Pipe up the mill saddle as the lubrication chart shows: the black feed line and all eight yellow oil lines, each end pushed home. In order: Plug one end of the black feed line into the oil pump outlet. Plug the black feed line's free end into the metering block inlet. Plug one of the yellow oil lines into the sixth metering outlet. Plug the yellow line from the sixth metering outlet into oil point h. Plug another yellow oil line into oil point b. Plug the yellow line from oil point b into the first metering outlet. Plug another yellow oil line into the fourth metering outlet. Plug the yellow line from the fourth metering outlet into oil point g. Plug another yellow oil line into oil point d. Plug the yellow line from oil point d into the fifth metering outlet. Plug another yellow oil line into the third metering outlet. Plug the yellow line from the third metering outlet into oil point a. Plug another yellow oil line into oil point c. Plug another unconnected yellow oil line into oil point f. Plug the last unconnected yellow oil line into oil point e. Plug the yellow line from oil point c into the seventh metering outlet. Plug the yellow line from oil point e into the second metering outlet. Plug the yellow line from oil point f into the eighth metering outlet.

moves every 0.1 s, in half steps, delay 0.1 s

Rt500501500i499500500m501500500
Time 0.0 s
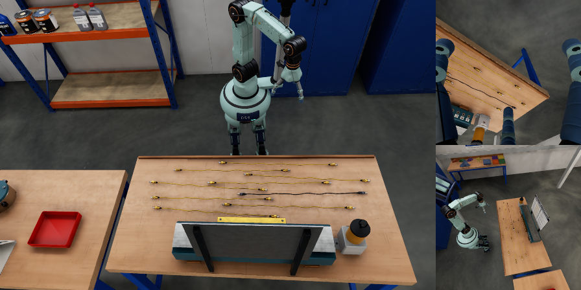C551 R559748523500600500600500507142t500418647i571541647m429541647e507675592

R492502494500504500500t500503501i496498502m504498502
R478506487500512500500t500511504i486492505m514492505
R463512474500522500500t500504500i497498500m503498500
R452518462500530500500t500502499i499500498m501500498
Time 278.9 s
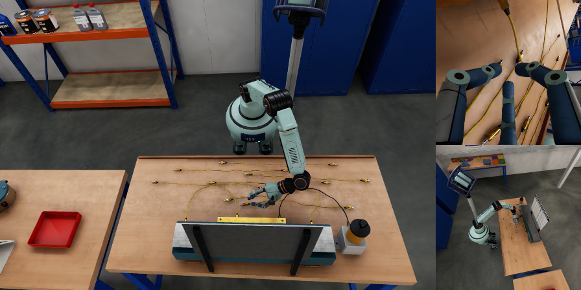C551 R505815414416554497470458586022t500481646i516509647m483510646e537722476

R487530500500502500500
R494518502
hold
hold
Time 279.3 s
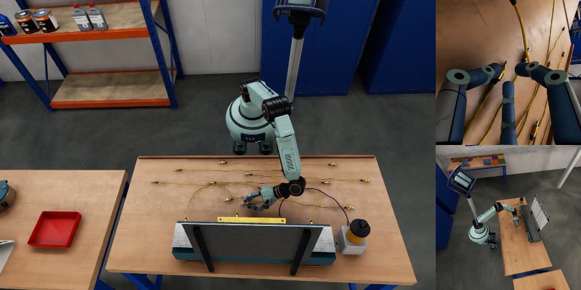C551 R501821414416554501474458587022t500481646i516509647m483510646e536727473

hold
R492516501500490500500
R484530504500482500500
R488526502
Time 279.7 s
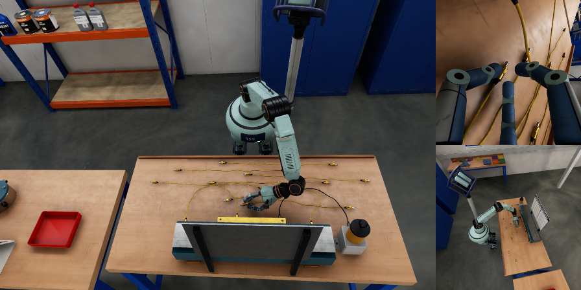C551 R501823414416554498471458586022t500481646i516509647m483510646e536726473

R496514501500496500500
R500508500
R500506500
hold
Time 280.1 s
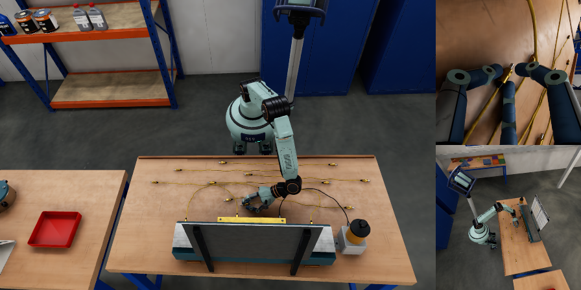C551 R499826414416554493467458584020t500483646i516509647m485510646e535727473

Rt500502501i495497500m502497501
hold
Rt500503501m503496500
Rt500501500i496498498m502497498
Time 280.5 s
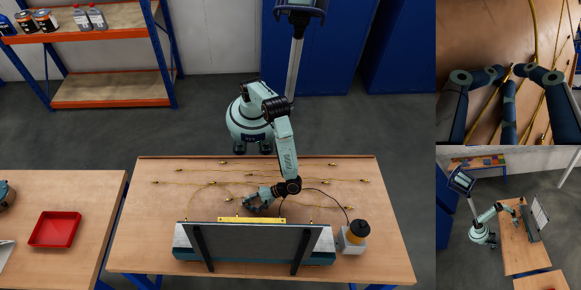C551 R499826414416554493466458584014t500486646i513508647m487509647e535727473

Rt500502499i495497497m504496497
hold
Rt500503499i496498498m505495498
Ri498499499
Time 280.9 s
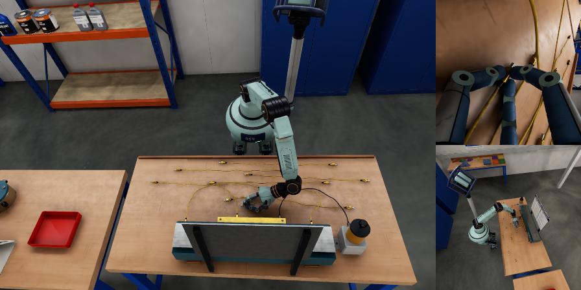C551 R499826414416554493466458584009t500487645i508505644m488509646e535727473

Rm504496498
hold
hold
R500504500
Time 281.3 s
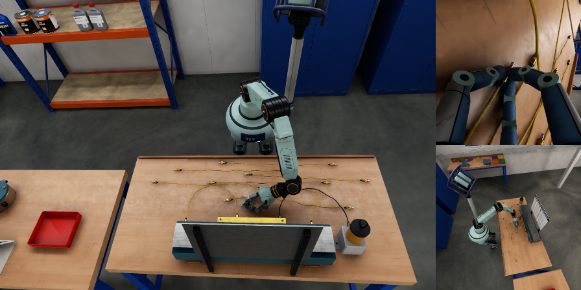C551 R499826414416554493466458584007t500488646i506504644m489509646e535727473

hold
R499498503
R498490505
R496486508500504500500t500502499i501500500m503495498
R496488512500510500500i501500501m502496499
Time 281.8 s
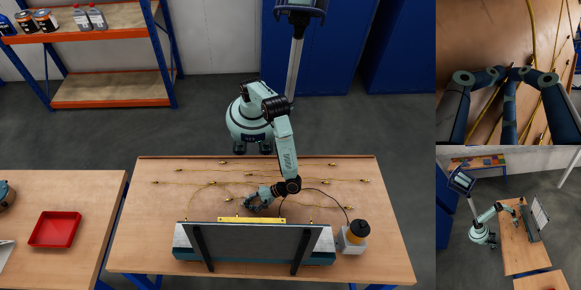C551 R499825415416554494467458584007t500488646i506504644m489509646e535726473

R492494524500518500500t500502499
R490498536502526499500
R490500536500526500500
R491500529500520500500
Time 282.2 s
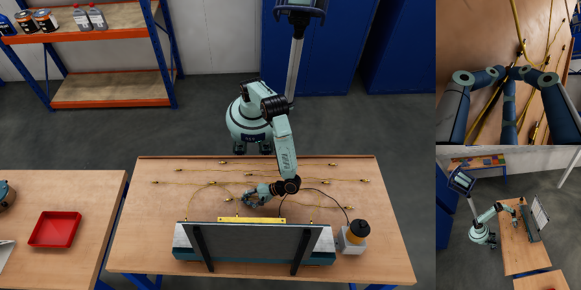C551 R497824421416554506479458588008t500487646i508504645m488509647e534725474

R496502518500512500500
R500508506
R503512501
R502510499
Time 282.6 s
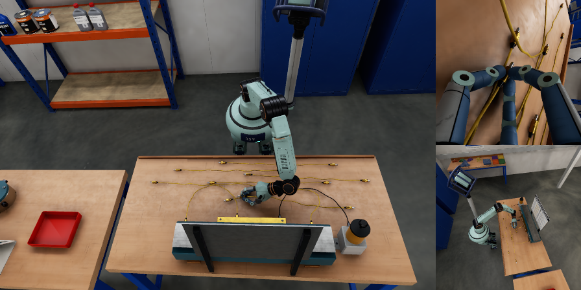C551 R496825425417554512486458590008t500487646i508504645m488509647e533726473

R502508499
R500508500
R500506500m504496498
hold
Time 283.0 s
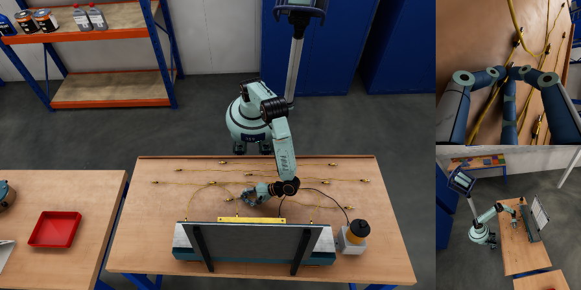C551 R497826425417554512486458590007t500488645i507504645m489509647e534727472

hold
hold
R500496500i499500499m504495497
R502488499t500502499i498499499m504494497
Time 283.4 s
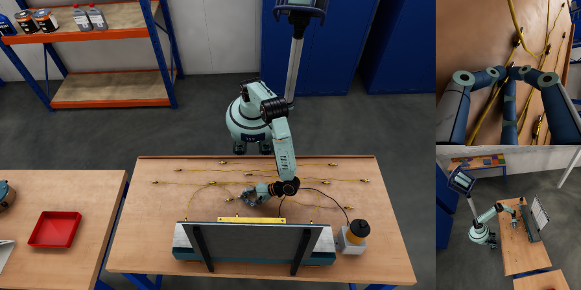C551 R497826424417554512486458590007t500488645i507504645m489510647e534727472

R507484502i499500500m504495498
R515484507502502499500t500502499m503496498
R537486519500504500500i501501500
R559488527500506500500i501500500
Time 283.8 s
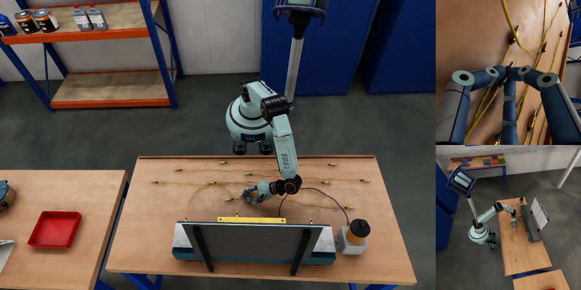C551 R499823426417555513487458590007t500487646i506504644m489509646e534725474

R578492533500508500500
R584498533500508500500
R570500528500506500500
R545500520
